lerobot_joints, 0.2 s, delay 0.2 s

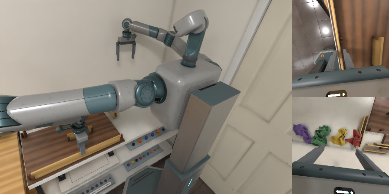R joints 99 16 -86 67 -85 100 -128, 718 -80 371, 0 0 -100, 0 100 0, 128. L joints -27 97 -21 139 53 -56 -28, 269 448 61, 0 1 -100, 100 0 0, 24. Torso joints 801. Base. Camera -352 576 855, 63 -55 -56, -59 -80 12
{"right_j1.pos": 98.9, "right_j2.pos": 15.8, "right_j3.pos": -85.5, "right_j4.pos": 67.4, "right_j5.pos": -84.8, "right_j6.pos": 99.6, "right_j7.pos": -127.6, "right_grip.pos": 100, "left_j1.pos": -26.8, "left_j2.pos": 97.0, "left_j3.pos": -21.3, "left_j4.pos": 139.3, "left_j5.pos": 53.2, "left_j6.pos": -55.9, "left_j7.pos": -28.5, "left_grip.pos": 19, "t1.pos": 800.6, "forward.pos": 0.0, "left.pos": 0.0, "turn_left.pos": 0.0}

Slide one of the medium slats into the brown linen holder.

{"right_j1.pos": 98.9, "right_j2.pos": 15.8, "right_j3.pos": -85.5, "right_j4.pos": 67.4, "right_j5.pos": -84.8, "right_j6.pos": 99.6, "right_j7.pos": -127.5, "right_grip.pos": 100, "left_j1.pos": -24.6, "left_j2.pos": 101.9, "left_j3.pos": -23.6, "left_j4.pos": 140.9, "left_j5.pos": 55.0, "left_j6.pos": -52.7, "left_j7.pos": -26.7, "left_grip.pos": 19, "t1.pos": 800.5, "forward.pos": 0.1, "left.pos": 0.1, "turn_left.pos": 0.0}
